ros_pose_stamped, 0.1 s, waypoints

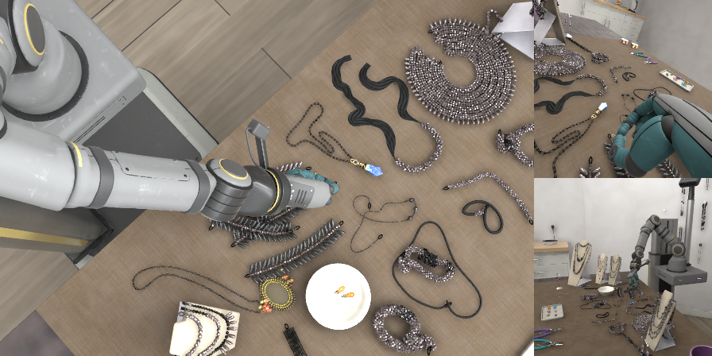R 262 -403 62, 37 17 -91, 41 -91 -1, 0, tips 15 31 90, 16 44 91, 6 37 56. Camera 113 -455 974, 10 11 -99, 73 -68 0
pose: {position: {x: 0.2619, y: -0.4034, z: 0.0619}, orientation: {x: -0.956, y: -0.206, z: -0.204, w: 0.047}}
gripper: {position: 0.0000}
thumb: {thumb_x: 0.0153, thumb_y: 0.0310, thumb_z: 0.0901}
index: {index_x: 0.0162, index_y: 0.0439, index_z: 0.0911}
middle: {middle_x: 0.0057, middle_y: 0.0368, middle_z: 0.0565}

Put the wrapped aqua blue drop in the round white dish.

pose: {position: {x: 0.2271, y: -0.4580, z: 0.0681}, orientation: {x: -0.979, y: -0.102, z: -0.177, w: 0.019}}
thumb: {thumb_x: 0.0153, thumb_y: 0.0335, thumb_z: 0.0891}
index: {index_x: 0.0167, index_y: 0.0415, index_z: 0.0899}
middle: {middle_x: 0.0057, middle_y: 0.0368, middle_z: 0.0571}
